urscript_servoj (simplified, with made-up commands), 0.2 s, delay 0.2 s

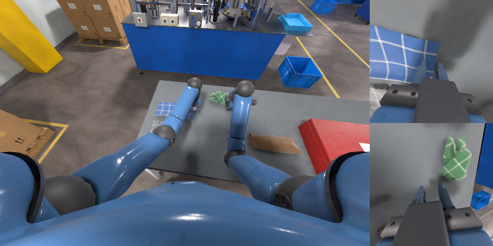R joints 6 23 110 0 -111 -89, 590 -271 893, 36 -4 -93, 92 -12 36, 35. L joints -27 44 59 0 -103 19, 615 -50 814, 0 1 -100, -13 -99 -1, 28. Torso joints 570. Base. Head 0 58. Camera 98 -1 1482, 53 0 -85, 0 -100 0
right: servoj([0.1072, 0.3965, 1.9180, -0.0032, -1.9453, -1.5467])
right: rq_move(159)
left: servoj([-0.4643, 0.7755, 1.0244, -0.0082, -1.8023, 0.3288])
left: rq_move(180)
set_torso([0.570])
set_base([0.000, 0.000, 0.0000])
set_head([-0.0011, 1.0128])

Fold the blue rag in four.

right: servoj([0.1071, 0.3975, 1.9153, -0.0035, -1.9444, -1.5468])
left: servoj([-0.4627, 0.7735, 1.0173, -0.0158, -1.7957, 0.3255])
left: rq_move(191)
